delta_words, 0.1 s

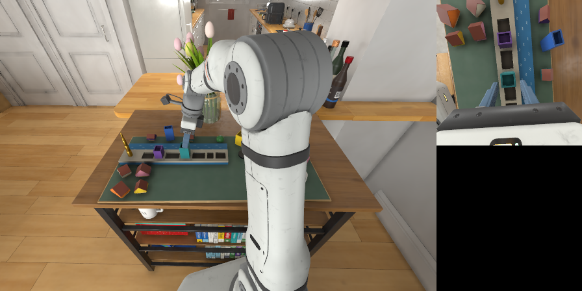R -119 445 528, -24 97 0, 1 0 100, 48. Base. Head -15 42. Camera 553, 0 67 74, 100 0 0

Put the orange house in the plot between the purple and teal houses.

R right 40 up 10 away 12 cw 1 tipright 2 open 3 B500500500
